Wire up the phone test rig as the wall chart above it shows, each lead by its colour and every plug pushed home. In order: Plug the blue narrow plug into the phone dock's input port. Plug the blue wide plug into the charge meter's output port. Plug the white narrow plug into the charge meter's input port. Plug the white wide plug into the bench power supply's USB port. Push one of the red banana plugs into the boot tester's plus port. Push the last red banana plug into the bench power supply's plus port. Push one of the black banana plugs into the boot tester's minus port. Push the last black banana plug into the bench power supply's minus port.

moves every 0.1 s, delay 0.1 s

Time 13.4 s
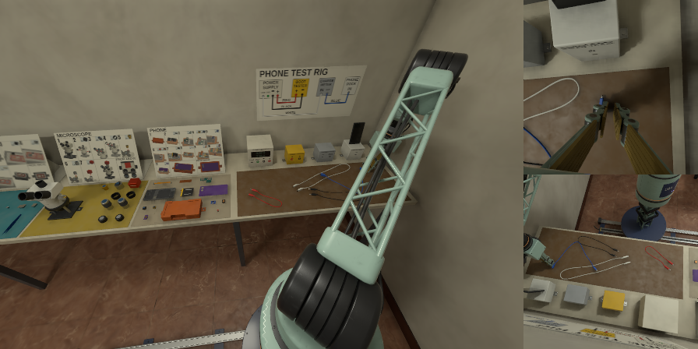C544 R665701477489599499599511493015e622543400

R489501502502497515500
R488502503502495514500
R486501504501494510500
R487503503501493505500
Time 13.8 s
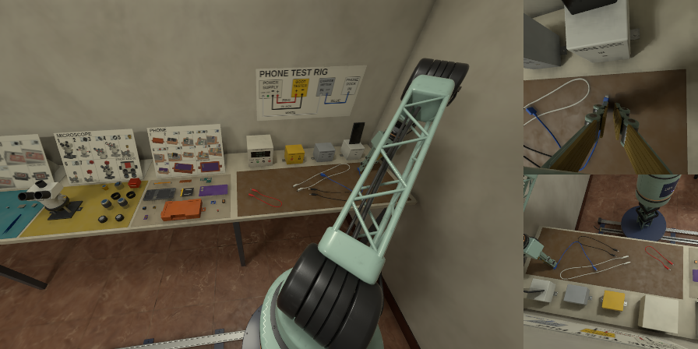C544 R660700478472596499596528498015e627551400

R491502502500494501500
R494503501500497494500
R496503502500499489500
R497503501501499491500
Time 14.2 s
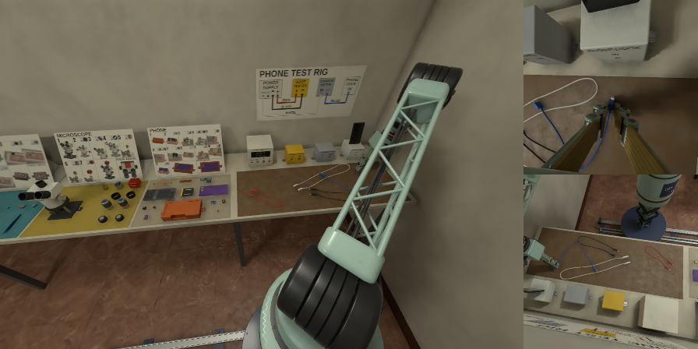C544 R656701478475597498597525505015e622547401

R498503501500500496500
hold
hold
hold
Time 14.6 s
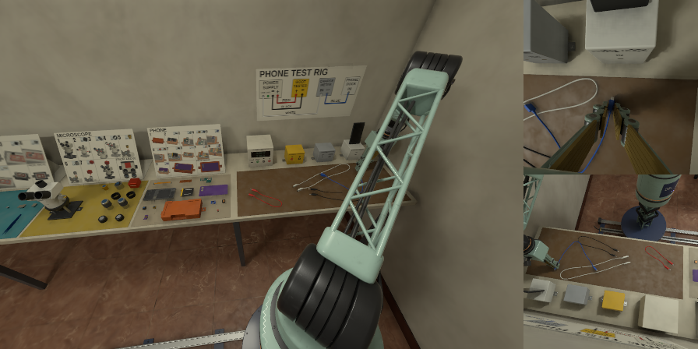C544 R656701479480598498598520505015e621545401

R500502501499496505500
R501502500499493510500
R501502500500495509500
R499500500501499503500
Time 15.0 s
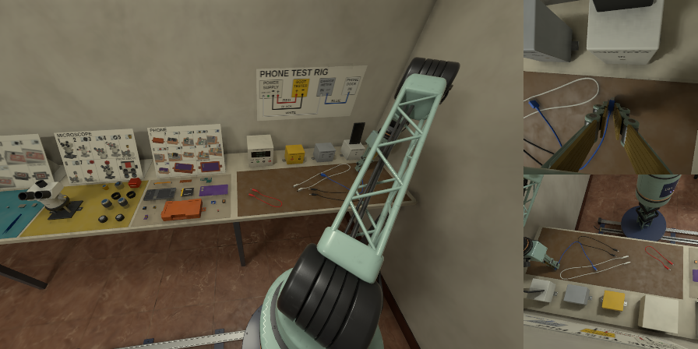C544 R656701478475597496596526510014e623550402

R497502500501500495500
R497502500501500490500
R497502501
R498502501500500497500
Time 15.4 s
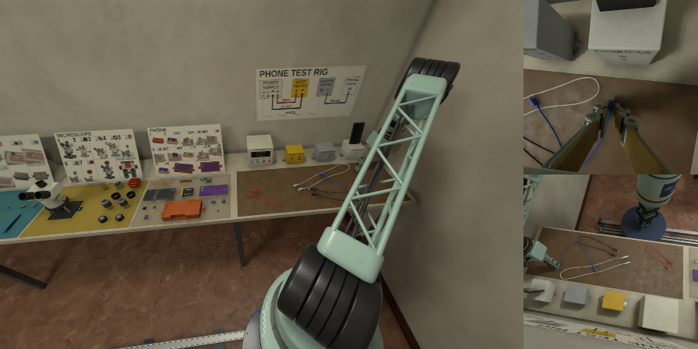C544 R655701479478597497597522511014e622547402

hold
hold
hold
R500501500500500500497
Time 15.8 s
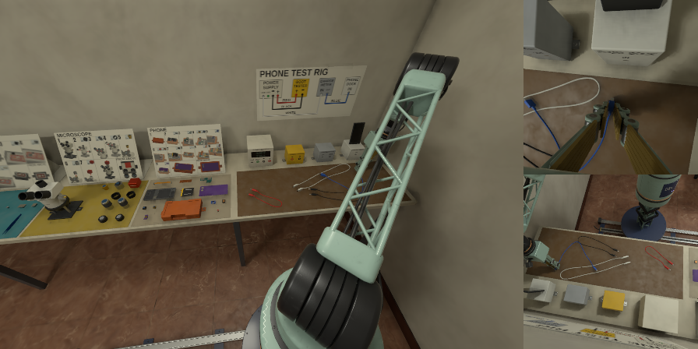C544 R655701479481598497597520511014e620545402

R501501499
R502502499500500499500
R503502498500502496500
R505503498500504492500
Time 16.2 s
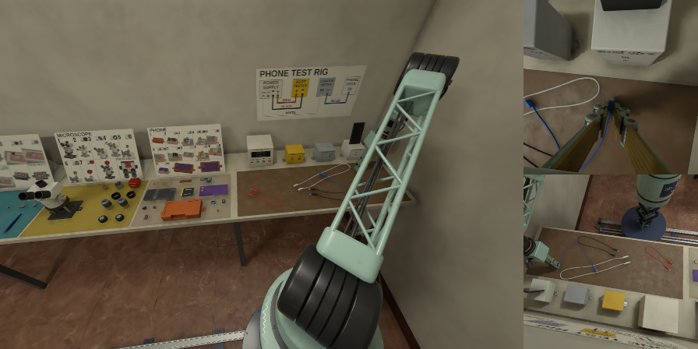C544 R655701479482598497598519511013e619544402

R507504497500504488500
R506504498500503486500
R505504498500502489500
hold
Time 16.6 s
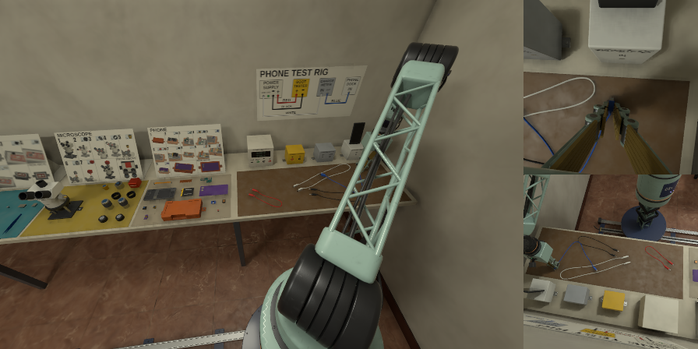C544 R657702478497600499600503506013e613537403

R503503499499500498500
hold
hold
R502502500500500500494
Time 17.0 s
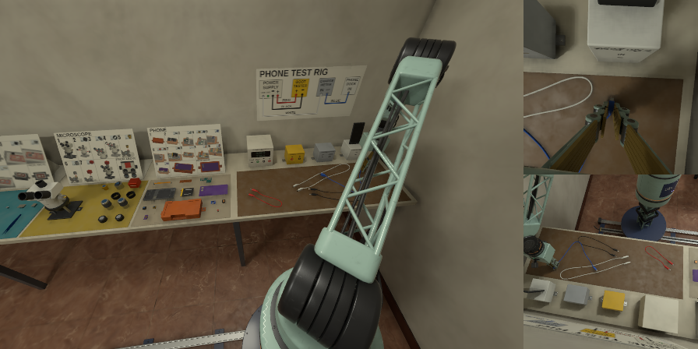C544 R657702478500600499600500505013e612537403

R502502500500500500494
R502502500500500499494
hold
hold
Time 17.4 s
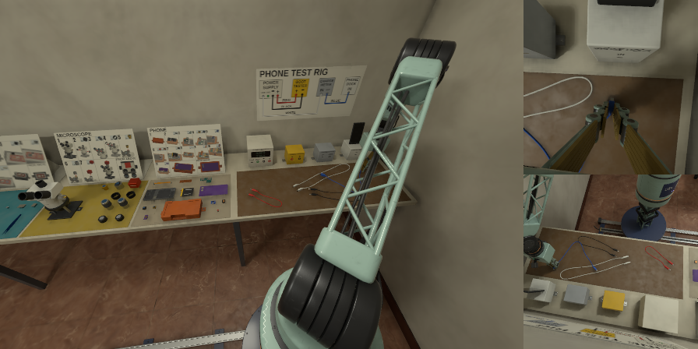C544 R657702478501600499600500505012e612537403

hold
R502500500
R502496501
R502488505500499500500
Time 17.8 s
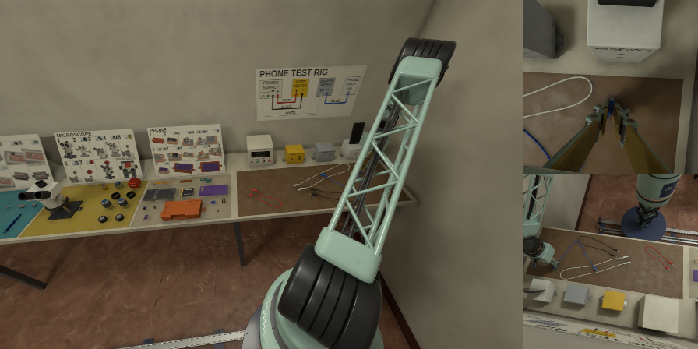C544 R657702478501600499600500505012e612537403

R502480511500497500500
R502479520499496500500
R503484530499495500500
R502491533500495500500
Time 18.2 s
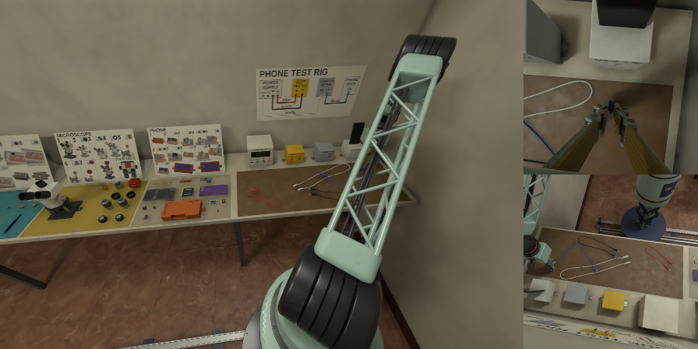C544 R658695483501600499600499508012e611535403

R501496531501496500500
R499500523
R499502516
R500502508
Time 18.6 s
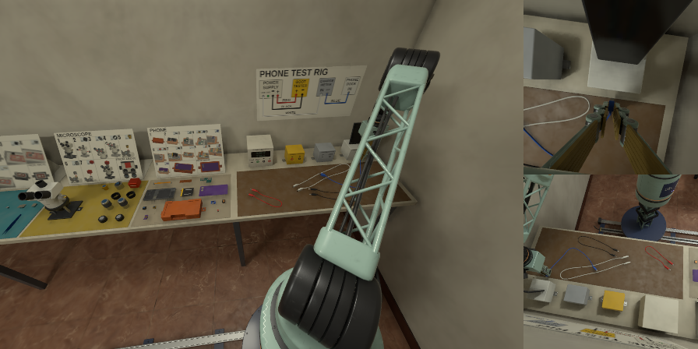C544 R658692496500600498599500514012e609545409

R500501503501499500500
hold
hold
hold
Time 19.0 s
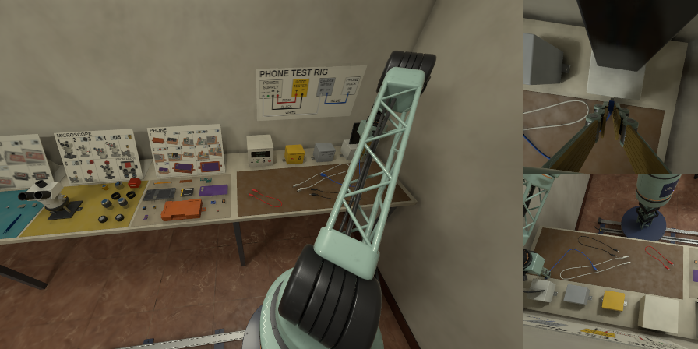C544 R658692497500600499599500515012e609545409

R500500501
R499499503
R499499505
R499499505
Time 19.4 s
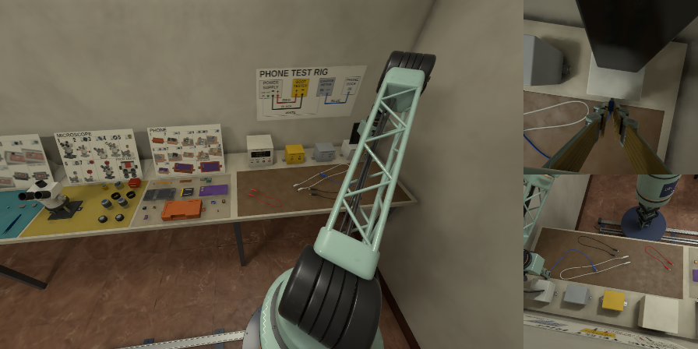C544 R658692498500600499599500515012e609545409

R500500505
R500500505
R500501505
R500500506
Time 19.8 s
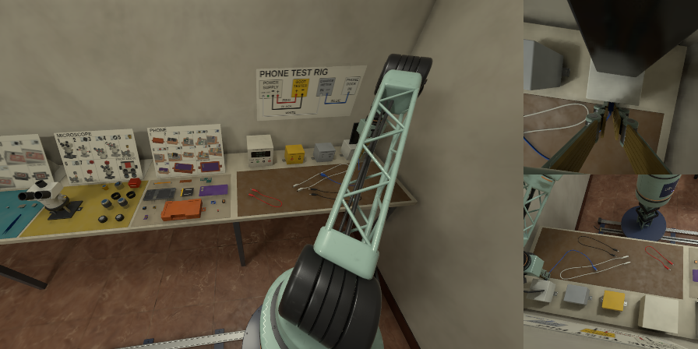C544 R658692500500600498599500515012e609548410

R499501506
R499501508
R499501509
R500501509
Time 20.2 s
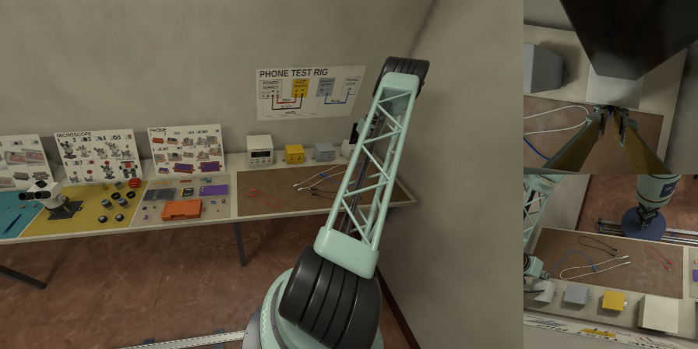C544 R657692502500600498599500515012e608550411

R500501508
R500501500501500500500
hold
hold
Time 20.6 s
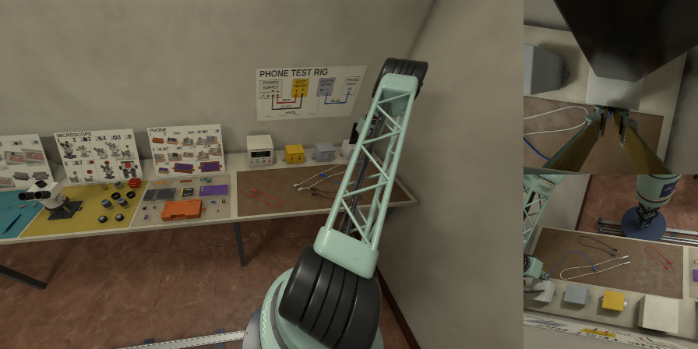C544 R657692502500600498599500515012e608549411

R500500501500500500500
hold
hold
R500501501501500500514
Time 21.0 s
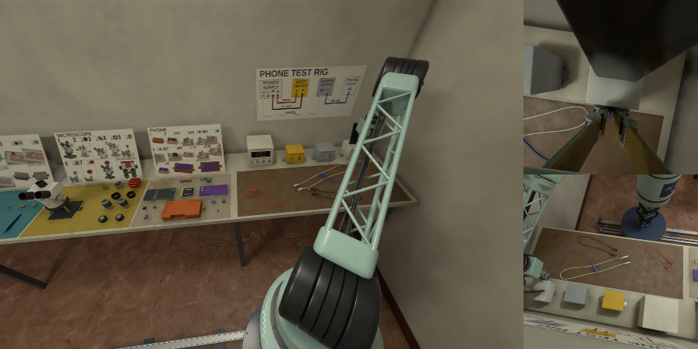C544 R657692502500600498599500515012e608550411

R500501500501500500512
hold
hold
R500500500
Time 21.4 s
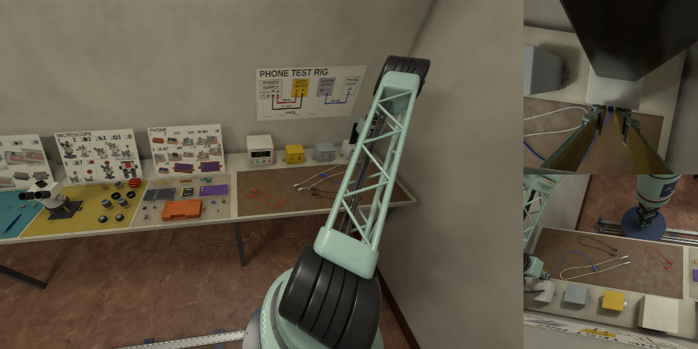C544 R657692502500600499599500515024e608549411

hold
R500498499
R500495497
R500491492
R498486486500499500500
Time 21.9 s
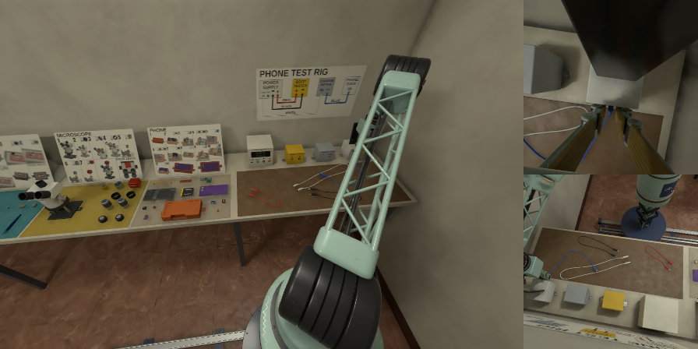C544 R657691501500600499599500515024e608546410

R493484481500496500508
R485484476499492500500
R474489474499487500500
R463494474499483500500
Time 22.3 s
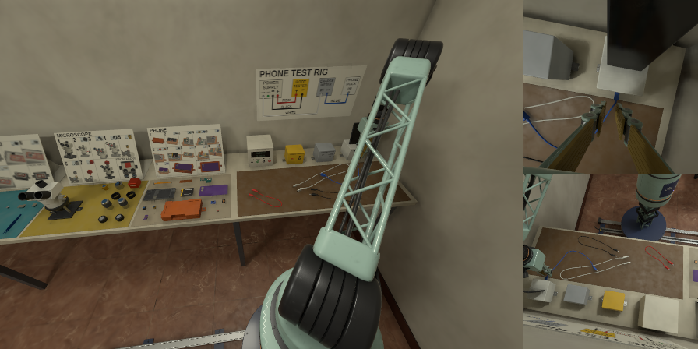C544 R653685492501600500597499523030e605531404

R456499475498481500500
R453501477498480501500
R452502478498479501500
R451502479498479501500
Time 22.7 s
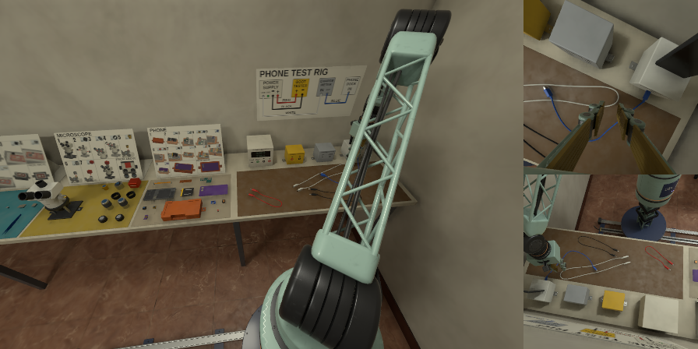C544 R635685481502600501587498549032e595518401

R450503480498479501500
R451503480498479501500
R453504481498480501500
R456509482498481502500
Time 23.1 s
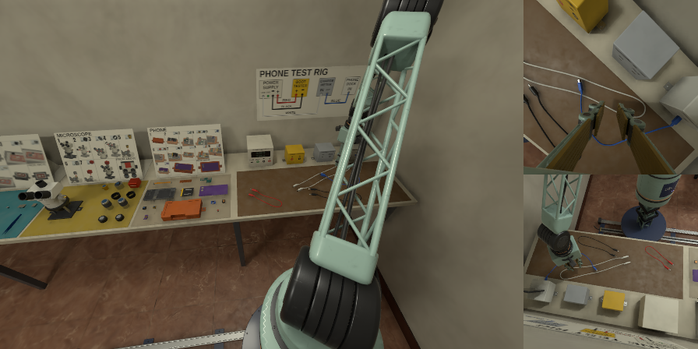C544 R614686472503600501568498574032e584509401

R462512483498484502500
R470515486499487502500
R478514490499491501500
R486511493499494501500
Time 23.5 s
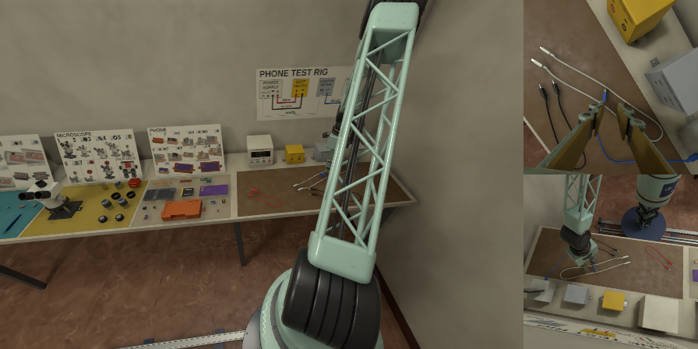C544 R600690465502600501551498586032e578508401

R491506496
R497502498499499501500
hold
hold
